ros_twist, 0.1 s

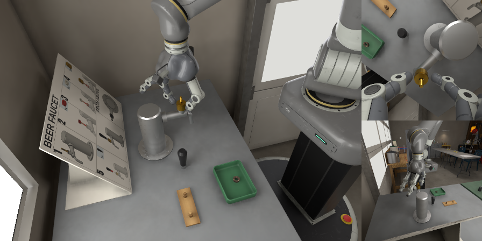R 433 -193 178, 0 0 -100, 50 -87 0, 38, tips 0 -31 176, 30 124 157, 0 29 178, -30 125 157. Camera 647 355 678, -25 -67 -70, -91 41 -6

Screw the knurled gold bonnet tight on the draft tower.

twist: {linear: {x: 0.000, y: 0.000, z: 0.000}, angular: {x: 0.00, y: -0.01, z: -0.04}}
gripper: {position: 0.031}
thumb: {thumb_x: 0.000, thumb_y: 0.056, thumb_z: 0.001}
index: {index_x: 0.000, index_y: 0.000, index_z: 0.000}
middle: {middle_x: 0.000, middle_y: -0.053, middle_z: 0.001}
ring: {ring_x: 0.000, ring_y: 0.000, ring_z: 0.000}
